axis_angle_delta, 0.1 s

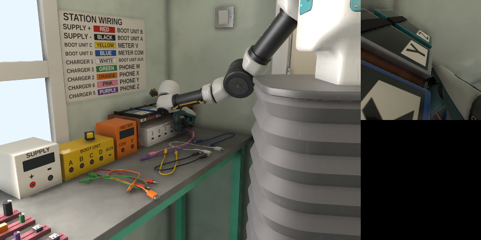R 384 -622 23, 5 -12 -99, -53 -84 7, 4, tips 17 33 106, 19 60 109, 6 45 64, -10 43 57, -22 42 51. Base. Camera 214 604 361, 14 -96 -23, -99 -14 0

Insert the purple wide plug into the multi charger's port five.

position: 0.5 -0.2 0.1; rotation: -0.03 -0.04 -1.00 1.3; gripper: 0.0; thumb: 0.5 2.2 -1.4; index: 0.5 -2.3 -1.6; middle: 0.0 0.0 -0.1; ring: 0.0 0.0 0.0; little: 0.0 0.0 0.0
